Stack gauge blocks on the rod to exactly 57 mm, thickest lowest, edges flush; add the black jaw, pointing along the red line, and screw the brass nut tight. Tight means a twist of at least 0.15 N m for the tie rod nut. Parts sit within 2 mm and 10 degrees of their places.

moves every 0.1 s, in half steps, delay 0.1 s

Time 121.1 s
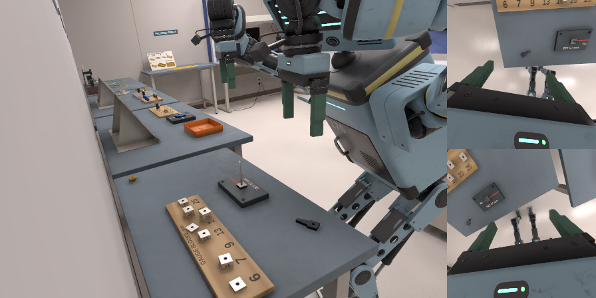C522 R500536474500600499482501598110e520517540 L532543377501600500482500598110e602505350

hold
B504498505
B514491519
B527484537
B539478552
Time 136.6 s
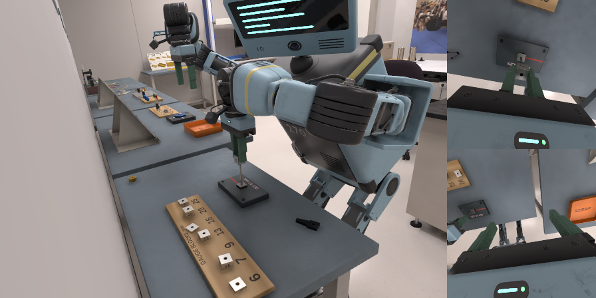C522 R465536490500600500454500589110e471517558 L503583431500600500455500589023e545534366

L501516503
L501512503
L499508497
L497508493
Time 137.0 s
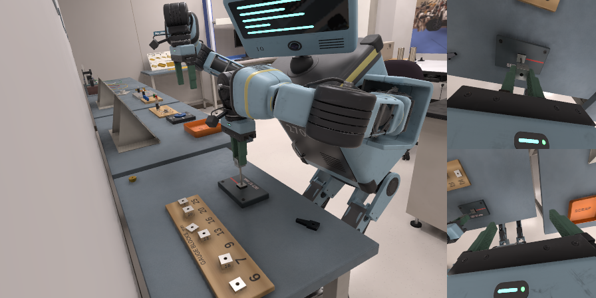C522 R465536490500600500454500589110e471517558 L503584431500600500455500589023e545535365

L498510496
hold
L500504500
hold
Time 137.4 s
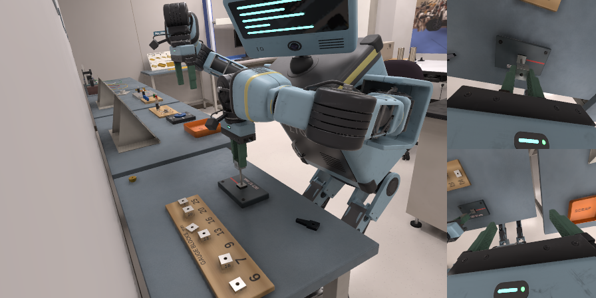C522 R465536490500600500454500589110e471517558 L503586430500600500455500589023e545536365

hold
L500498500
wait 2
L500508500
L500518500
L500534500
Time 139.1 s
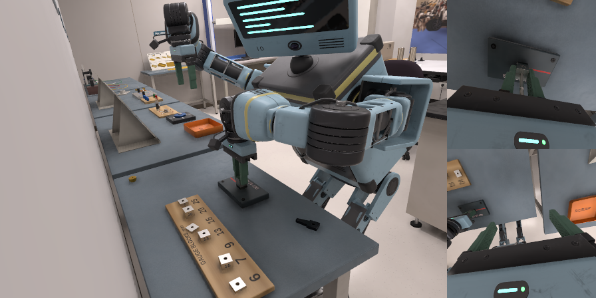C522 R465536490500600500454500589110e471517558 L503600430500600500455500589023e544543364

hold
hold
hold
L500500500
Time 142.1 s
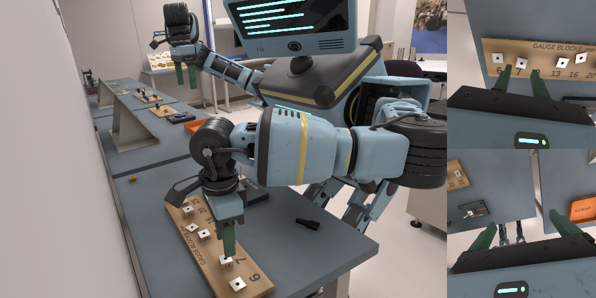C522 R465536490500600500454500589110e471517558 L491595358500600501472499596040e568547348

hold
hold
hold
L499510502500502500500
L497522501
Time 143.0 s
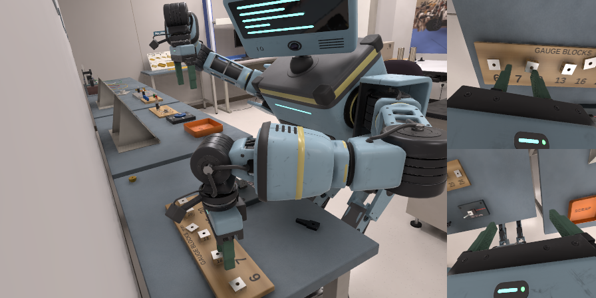C522 R465536490500600500454500589110e471517558 L490602359499600501473499596040e567550348

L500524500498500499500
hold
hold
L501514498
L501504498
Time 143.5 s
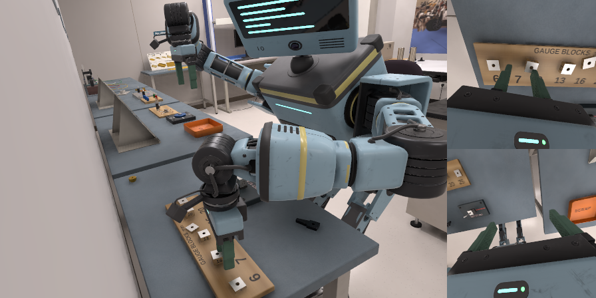C522 R466536490500600500454500589110e471517558 L490602359498600501474499596040e568551348

L502484501
L502464501
L500460500
L500472500
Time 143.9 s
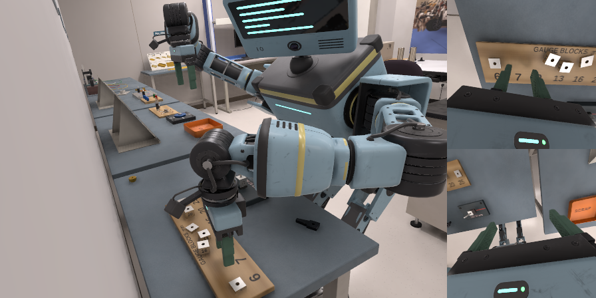C522 R465536490500600500454500589110e471517558 L490599359500600500474500596040e567549348

L500488500e499484502
Le502488501
hold
hold
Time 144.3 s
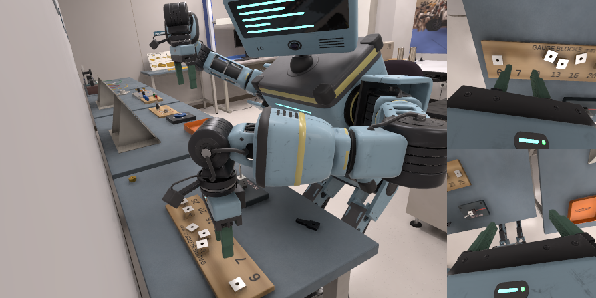C522 R465536490500600500454500589110e471517558 L490595359500600500473500596040e567546349

hold
hold
hold
L495500504500490500500
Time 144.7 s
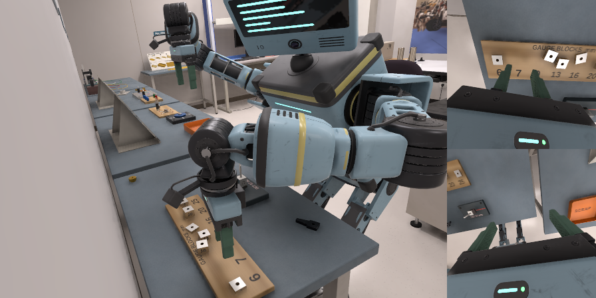C522 R465536490500600500454500589110e471517558 L490595359500600500473500596040e567546349

L491500510500476500500
L484500516500454500500
L479500520500432500500
L478500522503418499500e478496512
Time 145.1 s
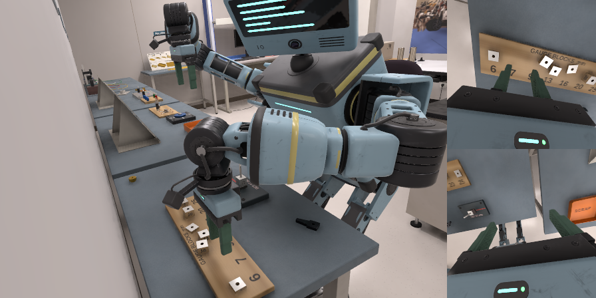C522 R465536490500600500454500589110e471517558 L487595362500600499444500583040e564547350

L477500523503408499500e477494513
L475500522500404500500e473494515
L474500524500404500500e478494514
L477500523502410501500e479498513
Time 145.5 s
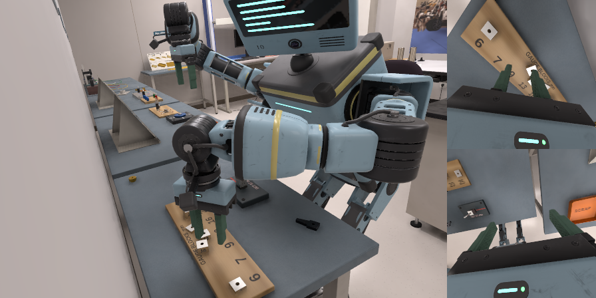C522 R465536490500600500454500589110e471517558 L482595367500600500404500527040e558545353

L478500522502422501500e479500513
L482498517500444500500e481494514
L489500512500466500500
L496500507500484500500
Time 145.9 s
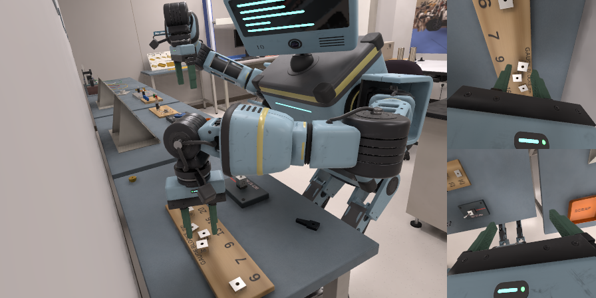C522 R465536490500600500454500589110e471516558 L478595370500600500401500483040e554544356

L499504502
hold
hold
hold
Re501508496 L498510499e499514497
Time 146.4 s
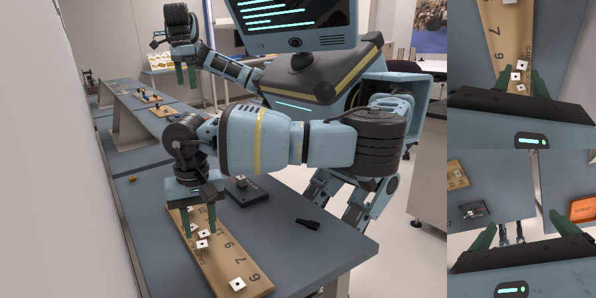C522 R465536490500600500454500589110e471516558 L478595371500600500402500481040e554545356

L498522499
L498536499
L496538499
L500538500
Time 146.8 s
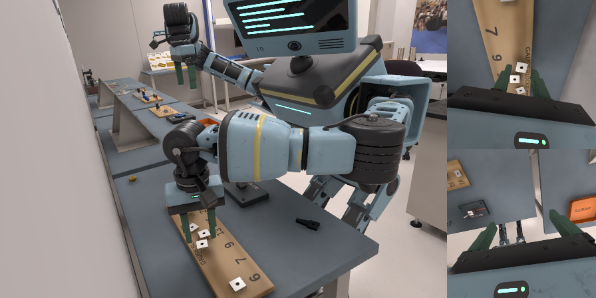C522 R465536490500600500454500589110e471517558 L478601370500600500402500481040e554549356

L498522499
L500510500
hold
L500500500
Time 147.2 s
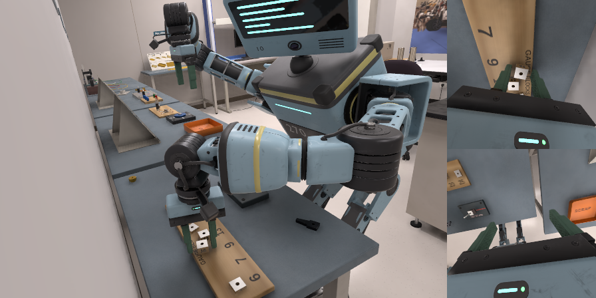C522 R465536490500600500454500589110e471517558 L478605370500600500402500481040e554551356

hold
L500500500500498500460
hold
L500500500
hold
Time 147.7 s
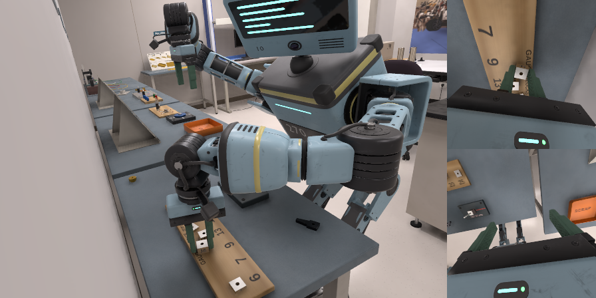C522 R465536490500600500454500589110e471517558 L478605370500600500402500480024e554551356

L500498500
L500486500
L501468503500502500500
L505442511500506500500
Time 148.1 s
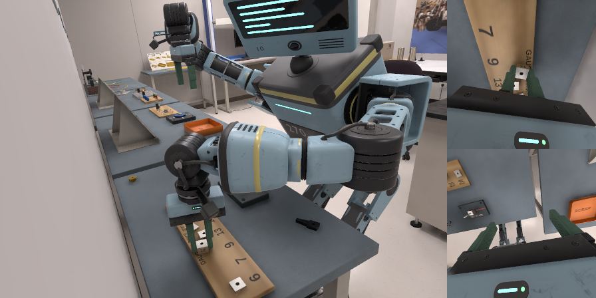C522 R465536490500600500454500589110e471517558 L478603370500600500402500480023e554549356

L510420524500512500500e503458502
L521408548500532500500e508452503
L530412571500552500500e504458505
L537424588500566500500e500464507
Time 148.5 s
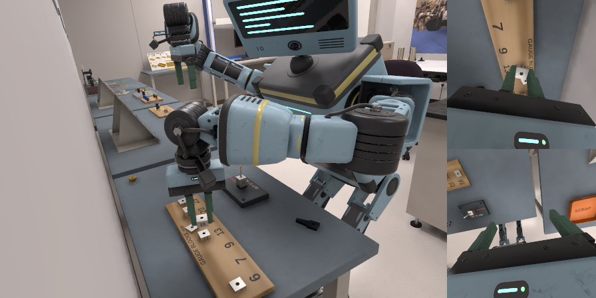C522 R465536490500600500454500589110e471517558 L481586378500600500400500498023e555540356

L542440598500574500500e496470509
L545460605500578500500
L548478612499576497500
L548492615499572497500
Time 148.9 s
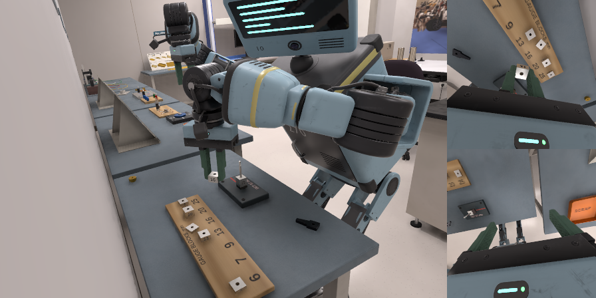C522 R465536490500600500454500589110e471517558 L490574399499600500414499551023e553536359

L550500616501568498500
L545502608501558498500e470492526
L538502593500546500500
L527502567500530500500
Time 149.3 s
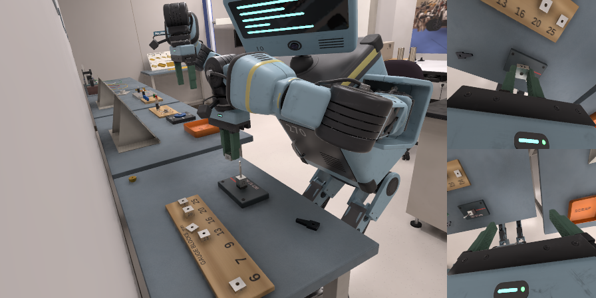C522 R465536490500600500454500589110e471517558 L500574423500600499446500584023e546534364

L516502540501516498500
L508500517
hold
L500500500
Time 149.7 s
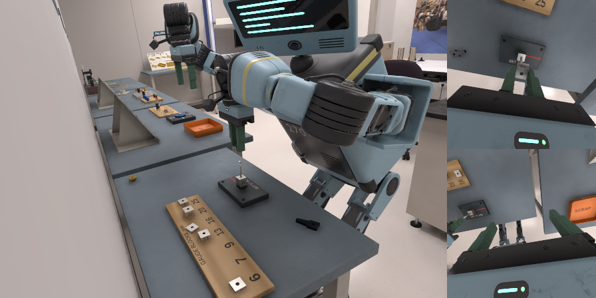C522 R465536490500600500454500589110e471517558 L503574430500600500455500590023e544534367

hold
hold
L502516501
L502530501
L500534500
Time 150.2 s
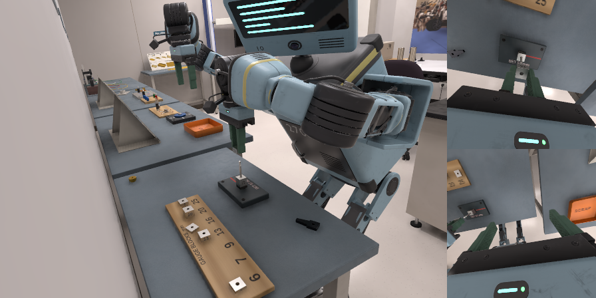C522 R465536490500600500454500589110e471517558 L503577430500600500455500589023e544536366

L500528500
L500522500
L500516500
L500510500
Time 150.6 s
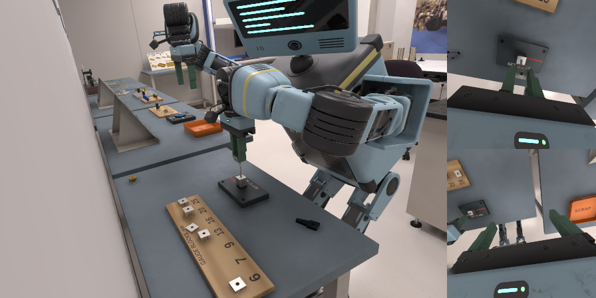C522 R465536490500600500454500589110e471517558 L503582430500600500455500589023e544539366

L500508500
L500506500
hold
hold
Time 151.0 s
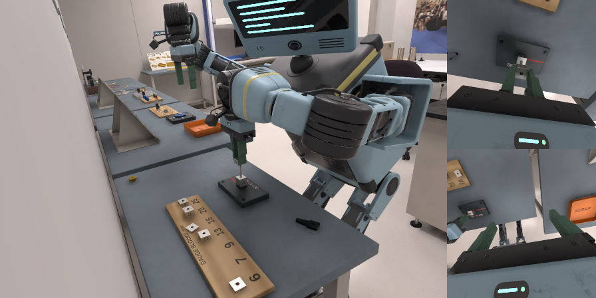C522 R465536490500600500454500589110e471517558 L503584430500600500455500589023e544540365

L499506502
L496512502
L497514501
L497512501
L503510499
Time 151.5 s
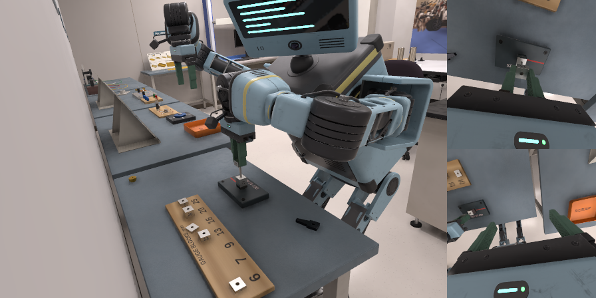C522 R465536490500600500454500589110e471517558 L503586431500600500455500589023e543541365

L506508499
L504510498
L501512498
hold
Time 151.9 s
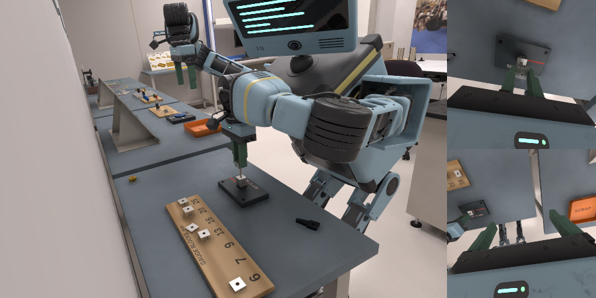C522 R465536490500600500454500589110e471517558 L504587430500600500455500589023e544542365

hold
L500498500
hold
L500500500
L500508500
L500518500
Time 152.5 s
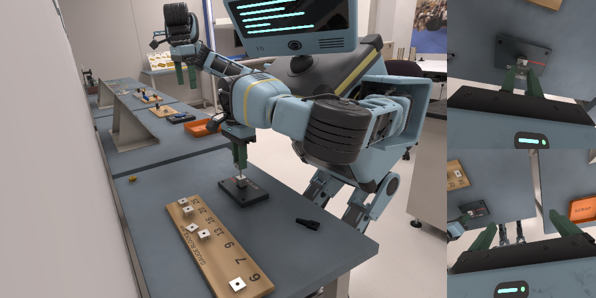C522 R465536490500600500454500589110e471517558 L503587430500600500455500589023e544542365

L500530500
L499536502
L499528502
L500516500e501502498
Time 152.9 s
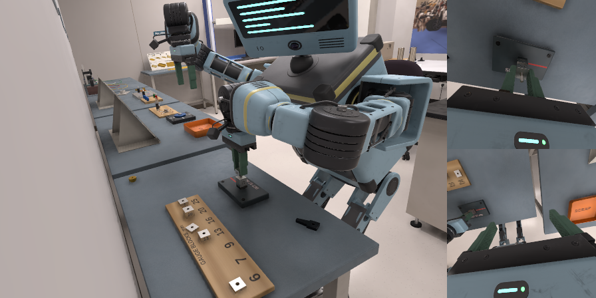C522 R465536490500600500454500589110e471517558 L503594431500600500455500589023e543546365

hold
hold
hold
L500504500500500500517
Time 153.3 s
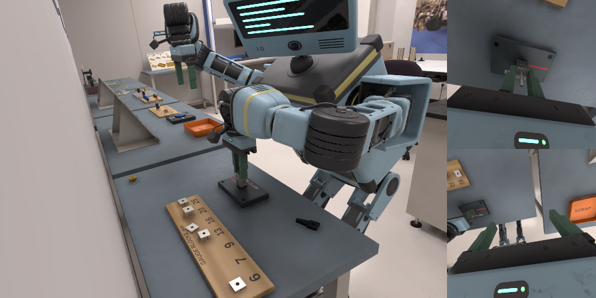C522 R465536490500600500454500589110e471517558 L503595431500600500455500589023e544545364

hold
hold
hold
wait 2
L500484500
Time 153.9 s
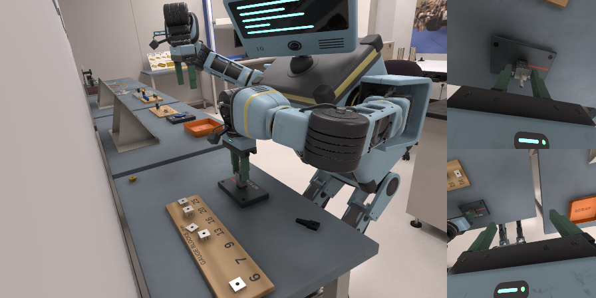C522 R465536490500600500454500589110e471517558 L503596431500600500455500589040e543545364

L500466500
L500446500
L498434499
L480448494
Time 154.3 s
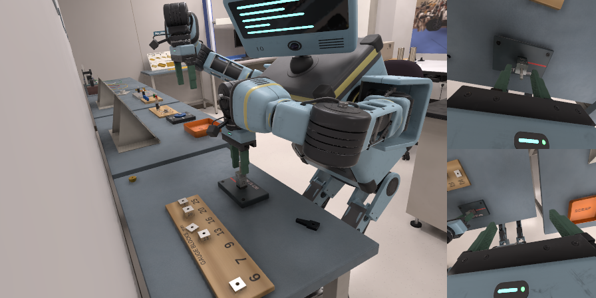C522 R465536490500600500454500589110e471517558 L503587430500600500455500589040e544540365

L458472486
L425500479
L399518471e473510525
L386532464500498500500e469514532
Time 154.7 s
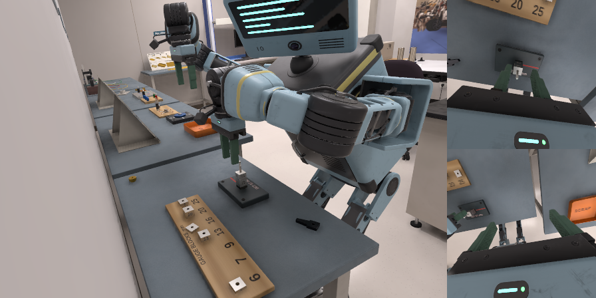C522 R465536490500600500454500589110e471517558 L491583427501600500455500589040e540540369

L385540463e462518539
L393548466499498502500
L408548472
L439542480
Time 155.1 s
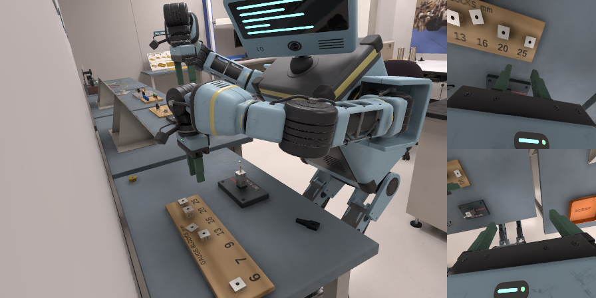C522 R465536490500600500454500589110e471517558 L468591420501600500454500589040e531545379

L463532490
L483516496
hold
hold
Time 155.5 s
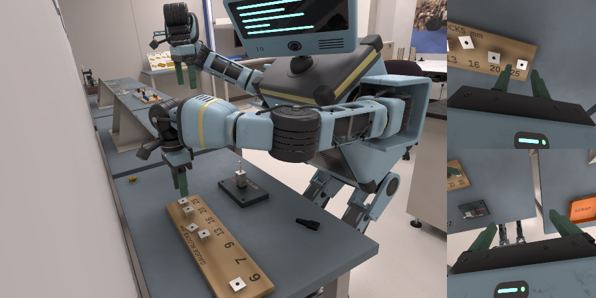C522 R465536490500600500454500589110e471517558 L461597417500600500454500589040e529547381

hold
hold
L500510500
L499522502
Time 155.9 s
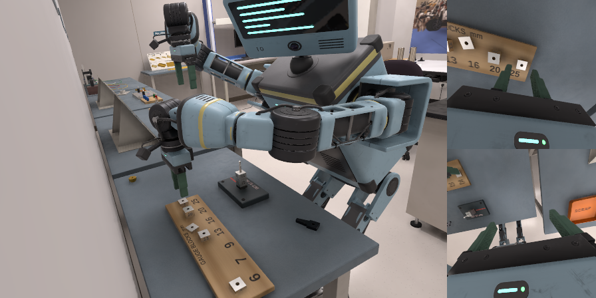C522 R465536490500600500454500589110e471517558 L461597418500600500454500589040e529548381

L499536502
L499542502
L500534500
L500518500
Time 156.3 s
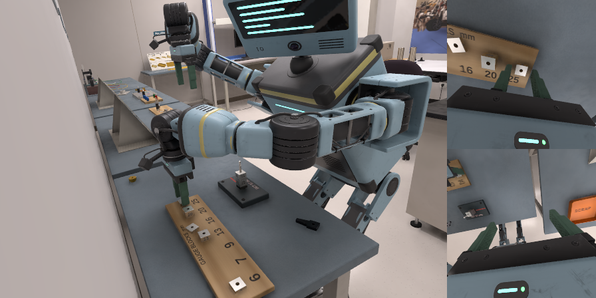C522 R465536490500600500454500589110e471517558 L461605418500600500454500589040e529552381

L500508500
hold
hold
L500500500500500500460
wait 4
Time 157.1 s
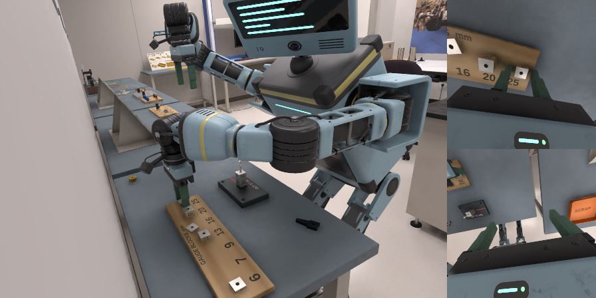C522 R465536490500600500454500589110e471517558 L461606418500600500454500589040e529553381

hold
hold
hold
L500498500
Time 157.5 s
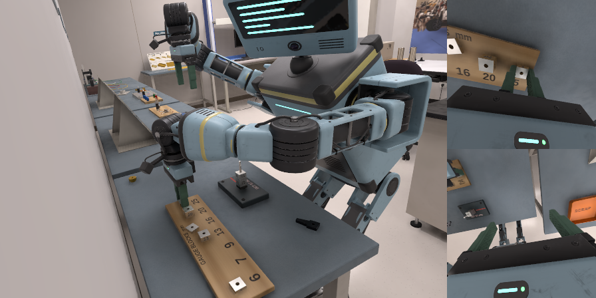C522 R465536490500600500454500589110e471517558 L461606418500600500454500589023e529553381

L500488500e503484499
L500472500e503480499
L506446502e504474498
L515428503e505464496
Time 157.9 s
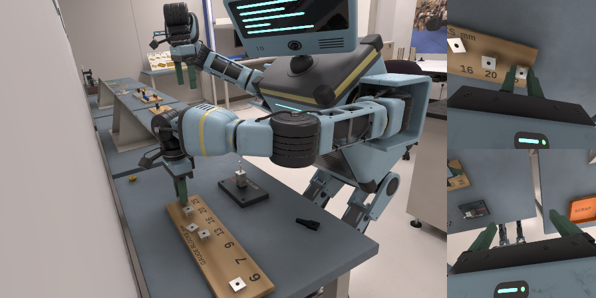C522 R465536490500600500454500589110e471517558 L462600418500600500454500589023e530549381

L532410510e517452485
L554408517e525450478
L574416523500502500500
L590436527501502498500
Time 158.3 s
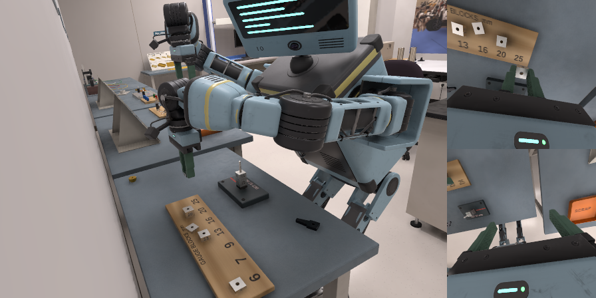C522 R465536490500600500454500589110e471517558 L472581421499600500454500589023e534539376

L602456531
L607478531
L601492529e530490470
L587500525501502498500e526490476
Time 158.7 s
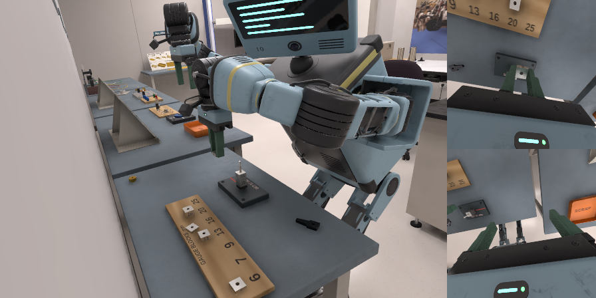C522 R465536490500600500454500589110e471517558 L494575428499600500455500589023e542536369

L561502520
L535504512
L517502504
L506502502
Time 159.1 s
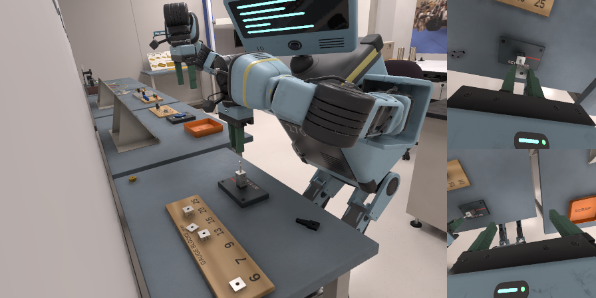C522 R465536490500600500454500589110e471517558 L503575430499600500456499590023e544535366

hold
hold
hold
L502516501
L502530501
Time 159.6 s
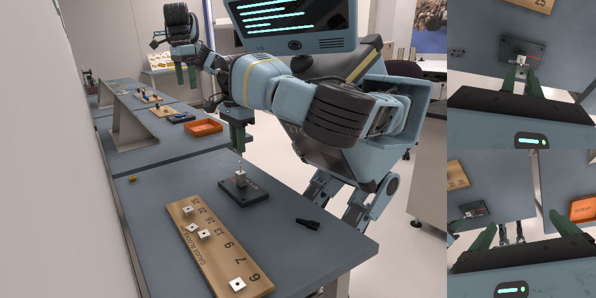C522 R465536490500600500454500589110e471517558 L503575430500600500456500590023e544535366

L502534501
L500528500
L501520498
L500514500
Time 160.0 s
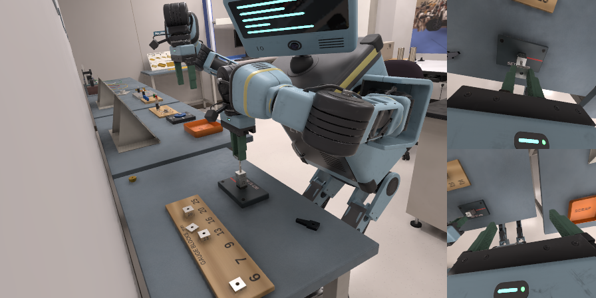C522 R465536490500600500454500589110e471517558 L503582431500600500456500590023e544539365

L500512500
L500510500
hold
hold
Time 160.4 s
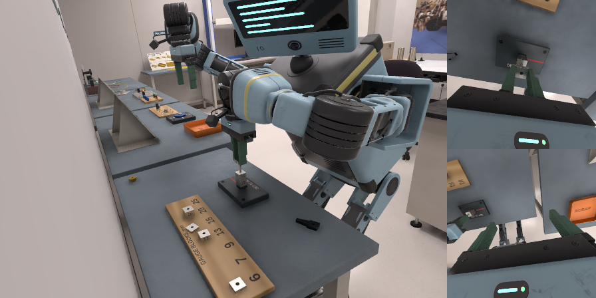C522 R465536490500600500454500589110e471517558 L503584430500600500456499590023e544540365

hold
L503508499
L503514499
L503516499
L503512499
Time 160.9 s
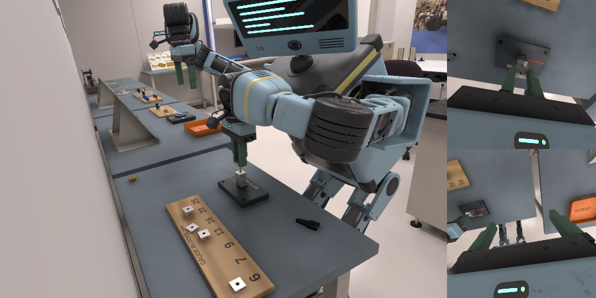C522 R465536490500600500454500589110e471517558 L503586430499600500456499590023e544542364

L497508501
L494508501
hold
L500504500
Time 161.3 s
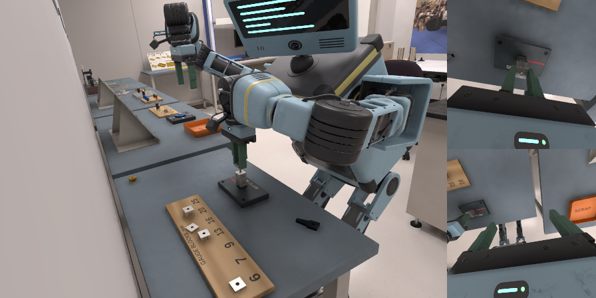C522 R465536490500600500454500589110e471517558 L503588430500600500456500590023e544542365

hold
hold
hold
L500510500
L500518500
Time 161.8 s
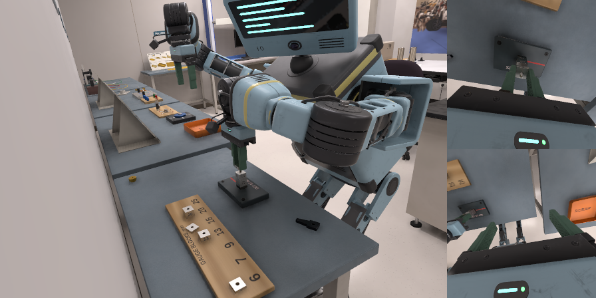C522 R465536490500600500454500589110e471517558 L503588430500600500456499590023e544543365

L500520500
L500514500
L500508500
hold
